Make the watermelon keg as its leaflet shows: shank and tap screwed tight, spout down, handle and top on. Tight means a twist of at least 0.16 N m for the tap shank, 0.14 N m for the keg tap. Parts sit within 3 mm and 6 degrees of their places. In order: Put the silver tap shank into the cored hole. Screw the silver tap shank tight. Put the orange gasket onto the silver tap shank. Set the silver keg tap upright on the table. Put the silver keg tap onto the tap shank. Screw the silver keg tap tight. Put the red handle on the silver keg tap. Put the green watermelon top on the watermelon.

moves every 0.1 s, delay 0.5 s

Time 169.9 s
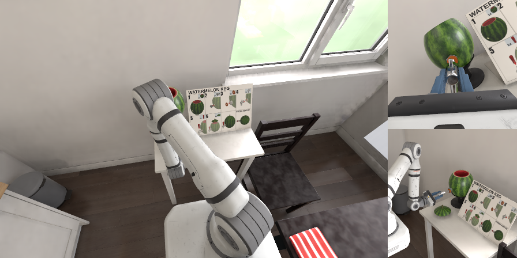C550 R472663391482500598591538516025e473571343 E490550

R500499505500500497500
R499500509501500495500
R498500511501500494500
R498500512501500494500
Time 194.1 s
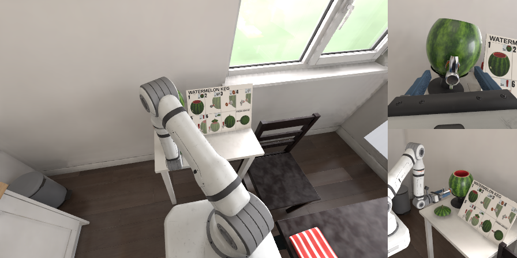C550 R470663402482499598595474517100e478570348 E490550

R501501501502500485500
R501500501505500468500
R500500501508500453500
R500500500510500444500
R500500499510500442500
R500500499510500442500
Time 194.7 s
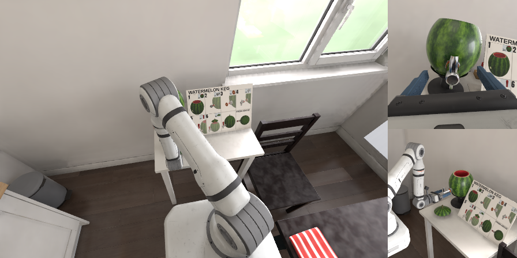C550 R470663402482499598594471517102e478570348 E490550

R500499499510500442500
R500500500510500442500
R500500500509500442500
R500500500509500442500
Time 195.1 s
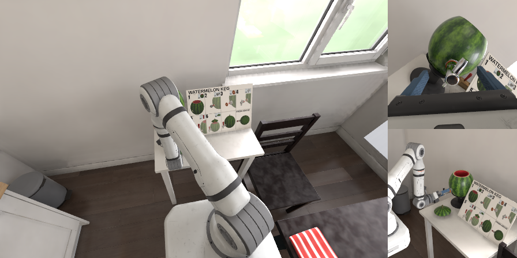C550 R470664402482500598563423512102e478570348 E490550

R500499500510499442500
R500499500510499442500
R500500500510500443500
R500500499510500443500
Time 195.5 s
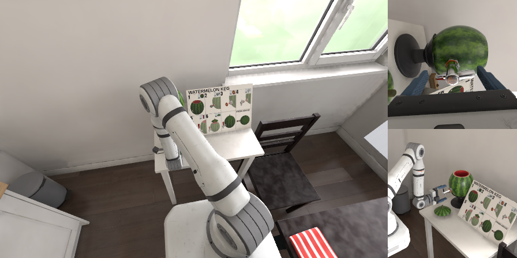C550 R471664402482501598478403497102e478570348 E490550

R500500499510500442500
R501500500510500442500
R500499500510500442500
R500500500510500442500
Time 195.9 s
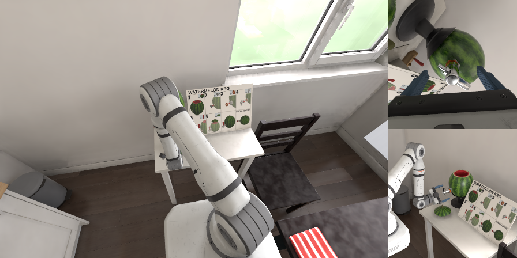C550 R471663402482501598415450485102e478570347 E490550

R500500500510500442500
R500500500510500442500
R500500500510500442500
R500499500510500442500
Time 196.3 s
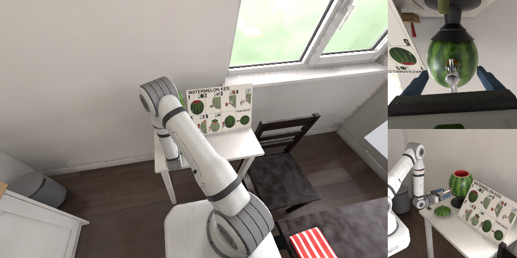C550 R471663402483501599406529484102e478570348 E490550

R500499500510500442500
R500499500510500442500
R500500499510500443500
R500500499510500443500
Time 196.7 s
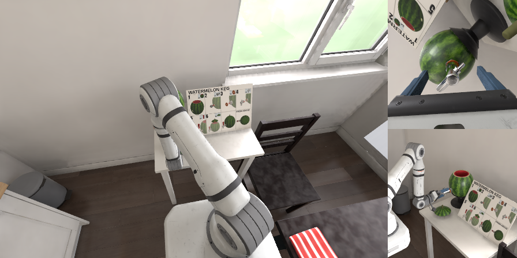C550 R471663402483500599457590492102e478570347 E490550

R500500499510500442500
R500500500510500442500
R500500500509500446500
R500500500506500464500
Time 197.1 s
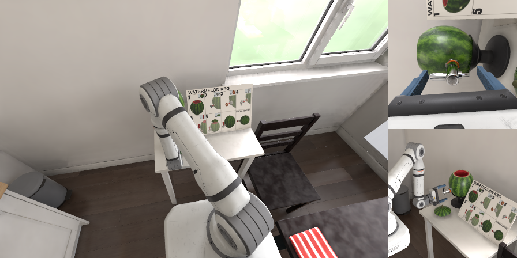C550 R470663402483500599535593506102e478570347 E490550

hold
hold
hold
R501500500500500500460
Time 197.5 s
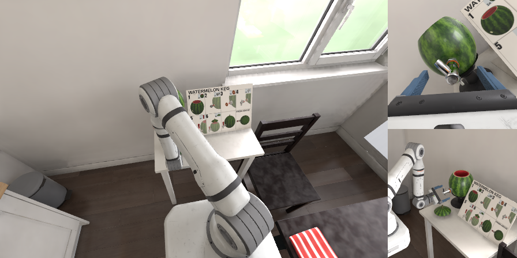C550 R470663402483499598587547516102e478570347 E490550

R501500500500500500460
R500500500500500500460
R500500500500500500460
R500500500500500500460
R500499500500500500460
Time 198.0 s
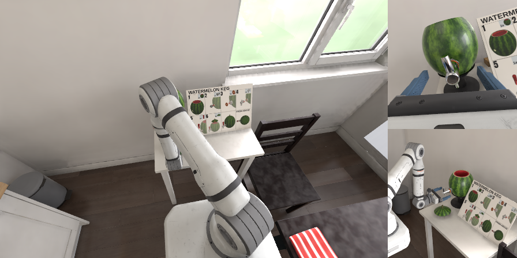C550 R470663402483500598597517517102e478570347 E490550

R500499500500500500460
R500500500500500500460
R500500500500500500460
R500500500500500500461
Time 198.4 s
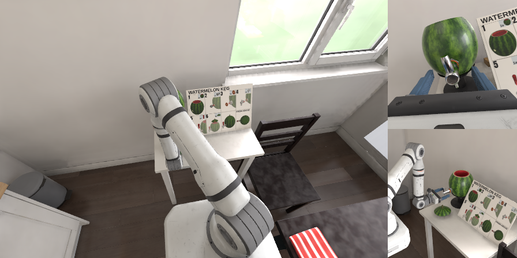C550 R470664402483500598597517517070e478570347 E490550

hold
hold
hold
hold
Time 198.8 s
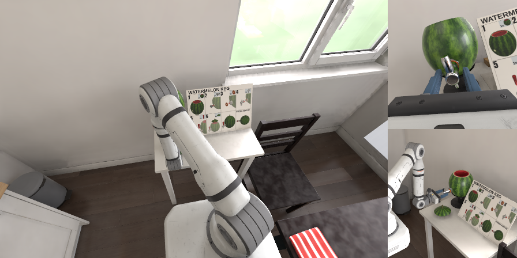C550 R470663402483500598597517517039e478570347 E490550

R500500500499500505500
R500500501497500514500
R500500501496500522500
R500500502496500524500
R500500502496500524500
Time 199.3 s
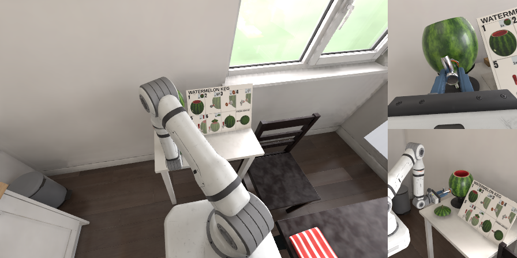C550 R470663402482500598597517517025e478570347 E490550

R500500502496500524500
R500500502496500525500
R500500502496500525500
R500500502496500524500
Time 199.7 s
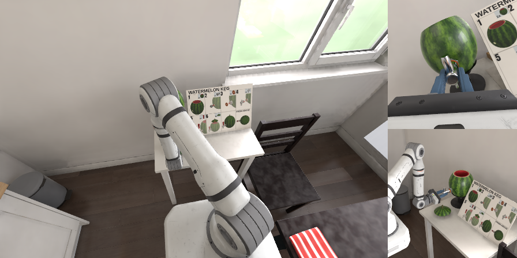C550 R470663402482500598591537516025e478570348 E490550

R500500501496500524500
R500500502496500525500
R500500502496500525500
R500500502496500524500
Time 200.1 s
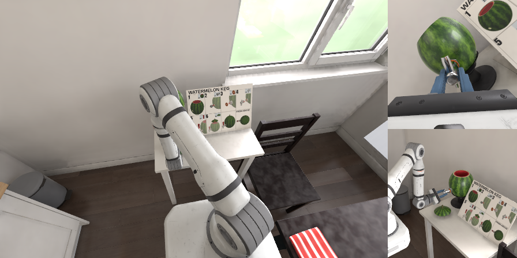C550 R470663402483500598574566513025e478570348 E490550

R501500501496500524500
R500500502496500524500
R500500502496500524500
R501500502496500525500
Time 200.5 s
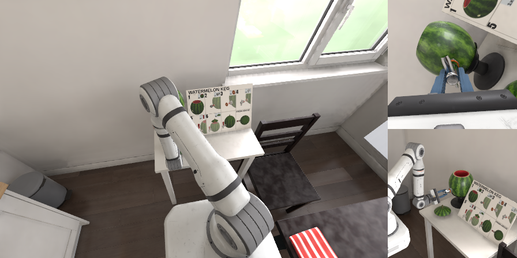C550 R470663402483500599547588509025e478570348 E490550

R501500501496500525500
R500500502496500524500
R500500502496500524500
R501500502496500524500
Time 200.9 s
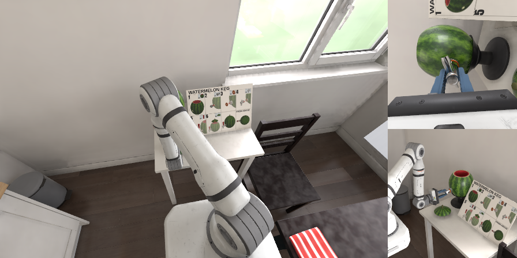C550 R470663402483500599512599502025e478570348 E490550

R501500501496500525500
R500500502496501525500
R500500502496501524500
R501500502496500524500
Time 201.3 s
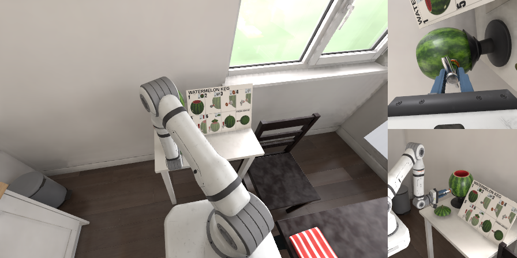C550 R470663402483500599483598497025e478570348 E490550

R501500501496500524500
R500500502496501524500
R500500502496501524500
R500500502495500525500
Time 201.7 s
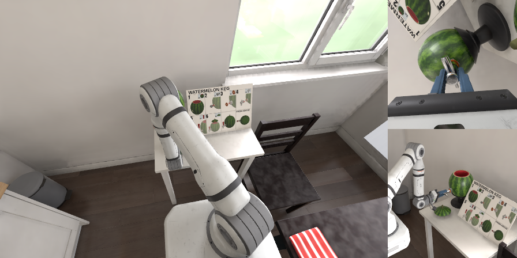C550 R470663402483500599450586491025e478570348 E490550

R500500501496500525500
R500500502496501524500
R500500502495501524500
R500501502496500524500
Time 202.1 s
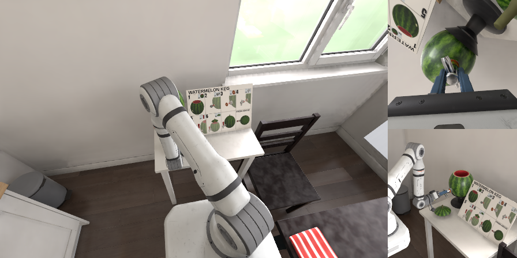C550 R470663402483500599423562486025e478570348 E490550

R500501501496500524500
R500500502495500524500
R500500502495500525500
R500500501495500525500
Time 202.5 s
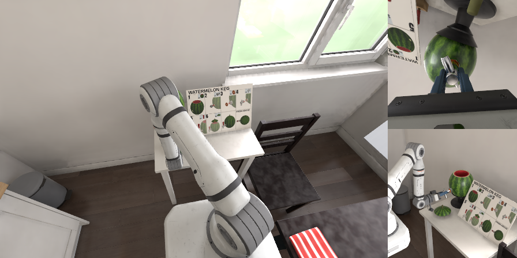C550 R471663403483501599406531483025e478570348 E490550

R500500501495501524500
R500500502495501524500
R500501502496500524500
R500500501495500524500
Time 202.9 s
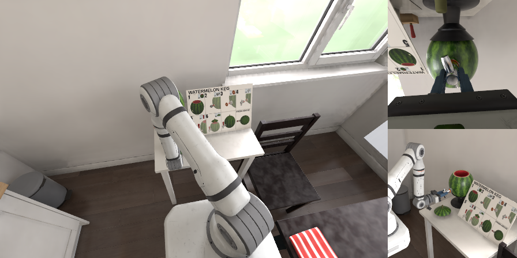C550 R471663402482501598402502482025e478570348 E490550

R500500501495500524500
R500500502495500524500
R500500502495500524500
R500500501496500524500
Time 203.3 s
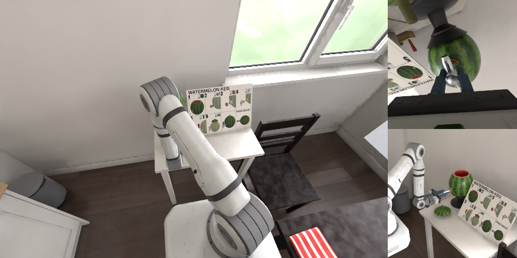C550 R471663403482501598408464484025e478570348 E490550

R500500501495500524500
R500500502495500524500
R500500502495500524500
R500500501495500524500
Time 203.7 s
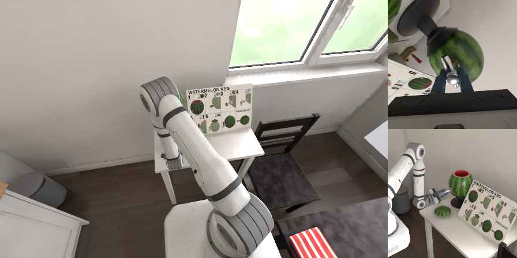C550 R471663403482501598425435487025e478570348 E490550

R499500501496501524500
R499500501496500524500
R500500502495500524500
R499500502495500524500
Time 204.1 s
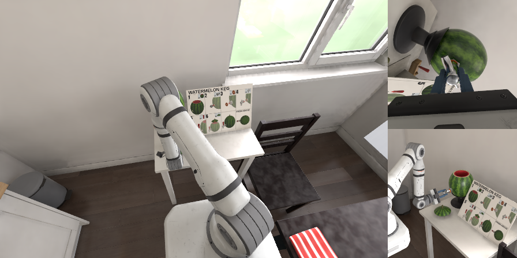C550 R471663403482501598451413492025e478570348 E490550

R499500501496500524500
R500500501495500524500
R499500501495500524500
R499500502496500524500
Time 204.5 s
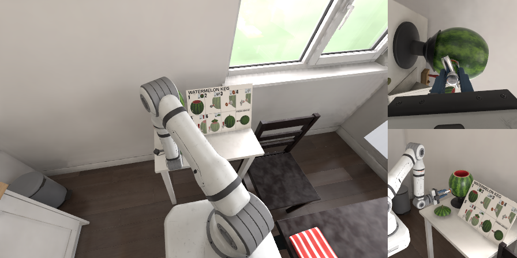C550 R471664403482501598479402497025e478571348 E490550

R499500501496500524500
R500500501495500524500
R500500501495500524500
R499500502496500524500
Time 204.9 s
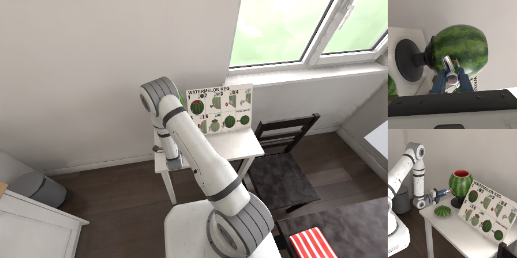C550 R471664403482500598517401504025e478570348 E490550

R499500502496500524500
R500500501495500524500
R500500501495500524500
R500500501496500524500
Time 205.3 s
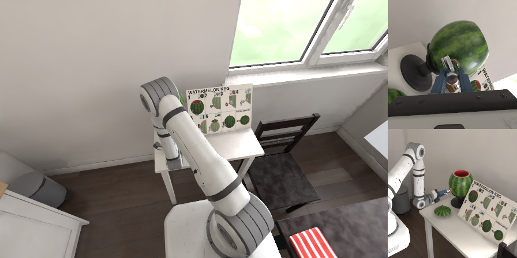C550 R471664402482500598544411509025e478570348 E490550

R500500502496500524500
R500499502495500524500
R500499501495500524500
R500500501497500519500
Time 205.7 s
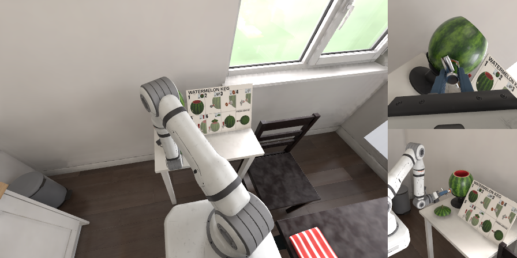C550 R470664402482500598574434514025e478570348 E490550

R500500501498500510500
hold
hold
R500499501500500500540
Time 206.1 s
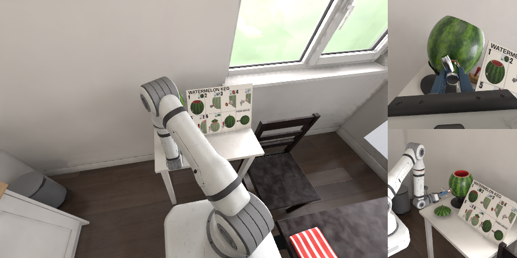C550 R470664403482500598592464517025e478570348 E490550

R500499501500500500540
R500499501500500500540
R500500501500500499540
R500500500500500499540
R500500500500500500540
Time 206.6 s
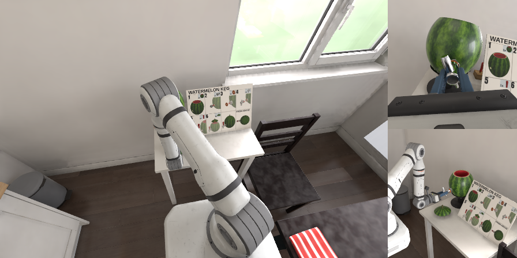C550 R470664403482500598594472518025e478571348 E490550

R500500499500500500540
R500500499500500500537
hold
hold
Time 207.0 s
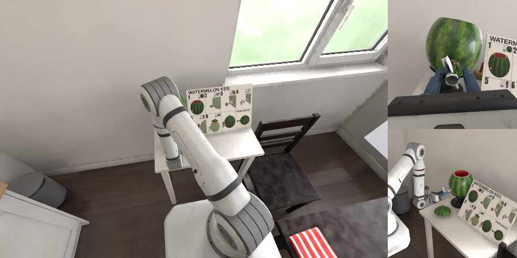C550 R470664403482500598594472518051e479570348 E490550

hold
hold
hold
hold
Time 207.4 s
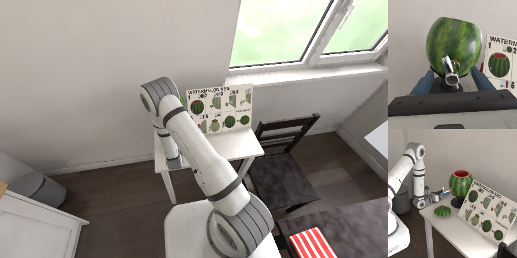C550 R470664403482500598594472518087e478570348 E490550

R500499500501500494500
R501499500502500486500
R501500499505500470500
R500500499508500455500
R499500500509500446500
R500500500510500445500
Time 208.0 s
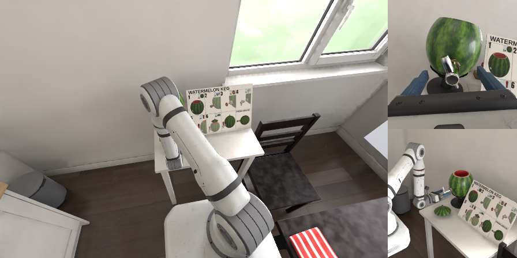C550 R470664403482500598594472518102e478570348 E490550

R500500500510500445500
R500500500509500445500
R500500500509500444500
R501499500509499444500
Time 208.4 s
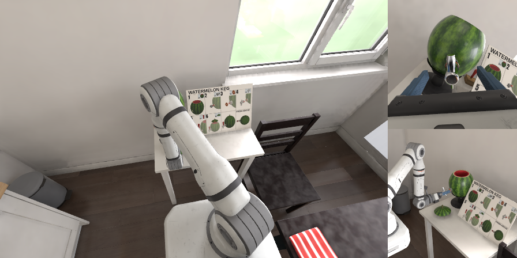C550 R470664402482500598577438514102e478570348 E490550

R501500500509499444500
R500499500510500445500
R499500500510500445500
R499500500510500445500
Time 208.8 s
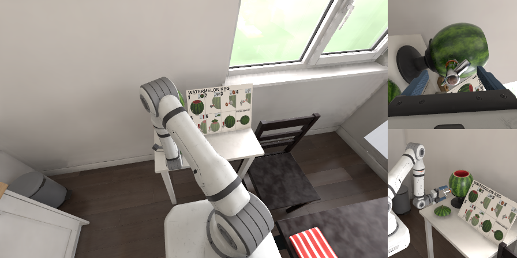C550 R470664403482501598512401503102e478570348 E490550

R500500500509500444500
R500500499509500444500
R500499499509500445500
R500500500510500445500
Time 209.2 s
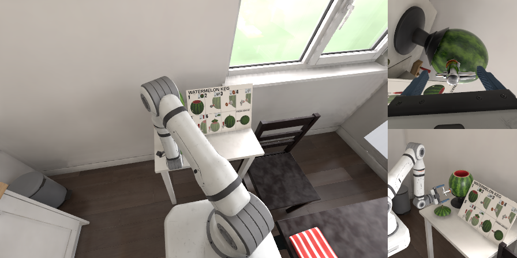C550 R471664403482501598439421490102e478570348 E490550

R500500500510500445500
R500500500509500448500
R500499500505500466500
R501499500502500486500
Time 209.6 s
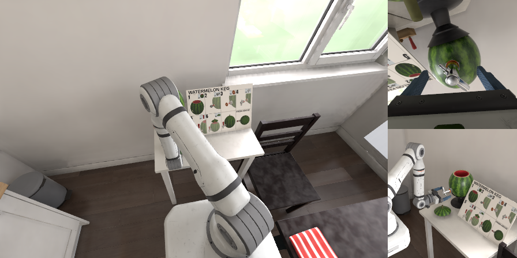C550 R471663403483501599401498483102e478570348 E490550

hold
hold
R500500500500500500500
hold
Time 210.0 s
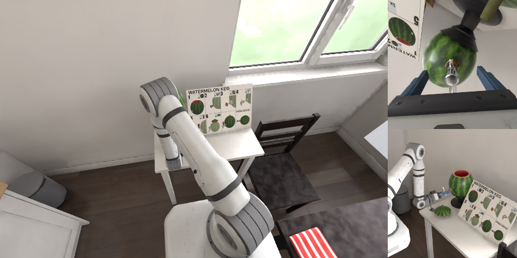C550 R471663403483500599426566487102e478570348 E490550

hold
R500500500500500500460
R500500500500500500460
R500500500500500500460
R500500500500500500460
R500500499500500500460
R500499499500500500460
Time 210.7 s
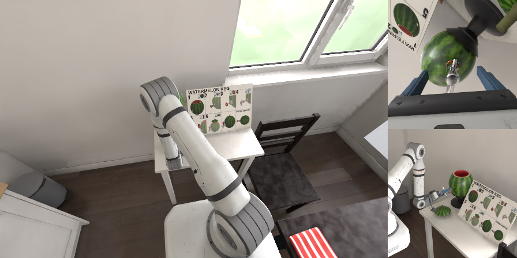C550 R471663403483501599430570488102e478570348 E490550

R500499500500500500460
R500500500500500500460
R500500500500500500460
R500500500500500500462
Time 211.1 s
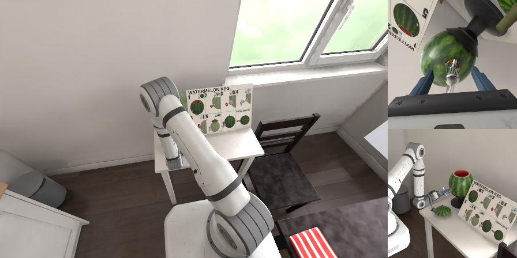C550 R471663403483501599430570488074e478570348 E490550

hold
hold
hold
hold
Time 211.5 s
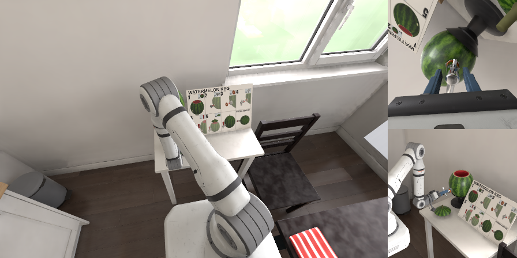C550 R471663403483501599430570488034e478570348 E490550

R500500500500500504500
R500500500498500510500
R500500501497500515500
R500500501497500517500
R500500502498500515500
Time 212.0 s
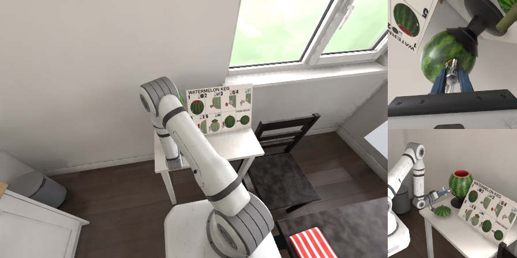C550 R471663403483501599430570488025e478570348 E490550

R500500502498500511500
R500500501499500507500
R500500501499500506500
R500500501499500505500
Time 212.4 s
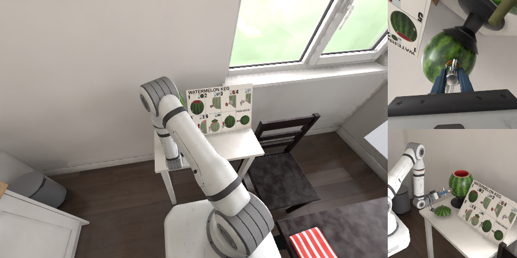C550 R471663403483501599419557486025e478570348 E490550

R500500501499500506500
R500500501499500508500
R500500502498500512500
R500500501498500515500
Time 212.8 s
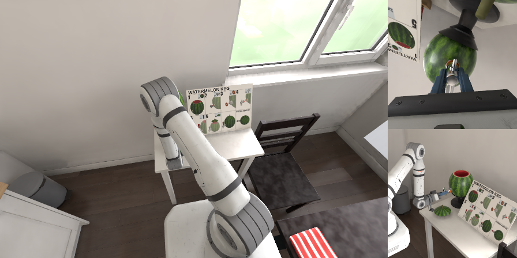C550 R471663403483501599413546485025e478570348 E490550

R500500501497500517500
R500499501497500517500
R500500501497500517500
R500500501497500517500
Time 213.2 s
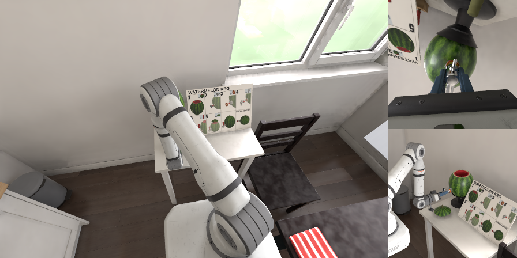C550 R471663403483501599408535484025e478570348 E490550

R500500501497500517500
R500500501497501517500
R500500501497501517500
R500500502497500517500
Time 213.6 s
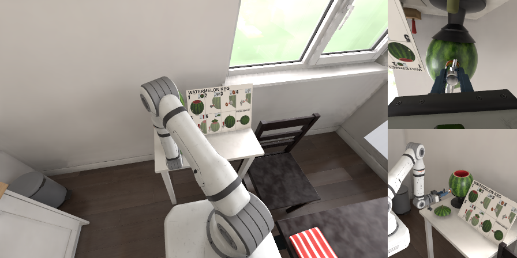C550 R471663403483501598403515483025e479570348 E490550

R500500501497500517500
R500500501497501517500
R500500501497501517500
R500500501497500517500
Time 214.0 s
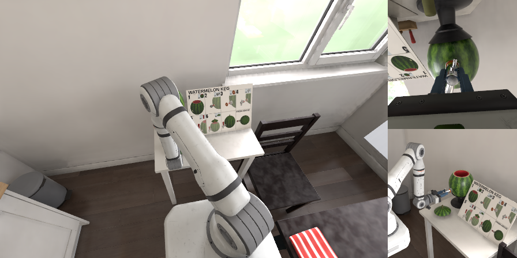C550 R471663403483501598402491483025e478570348 E490550

R500500501497501517500
R500500501497501517500
R500500501497501517500
R500500501497501517500
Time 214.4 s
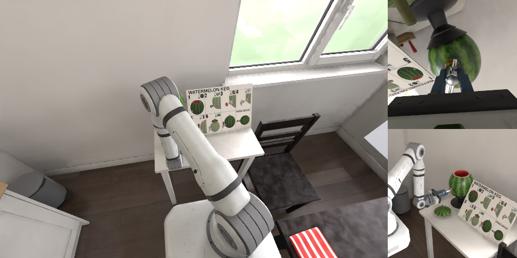C550 R471664403482501598408465484025e478570348 E490550

R500500501497501517500
R500500501497501517500
R500500501497501517500
R500500501497501517500
